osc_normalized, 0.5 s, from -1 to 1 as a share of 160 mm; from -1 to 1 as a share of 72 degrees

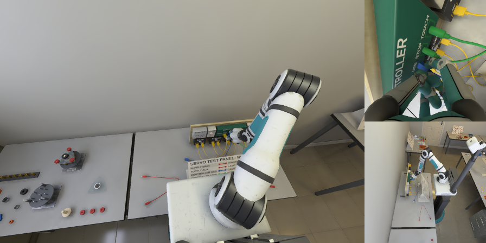R 495 -254 979, 52 2 -86, -68 62 -40, 22, tips 0 32 88, 12 -5 144, -6 -8 127, -10 11 145, 18 4 104. Base. Camera 15 174 1875, 59 -9 -80, -14 -99 0

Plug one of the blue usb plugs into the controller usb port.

[-0.013, 0.001, 0.003, 0.000, 0.000, 0.000, 0.78, 0.000, 0.000, 0.000, 0.083, -0.035, 0.037, 0.000, 0.000, 0.000, -0.061, 0.065, 0.036, 0.000, 0.000, 0.000, 0.002, 0.000, 0.000]
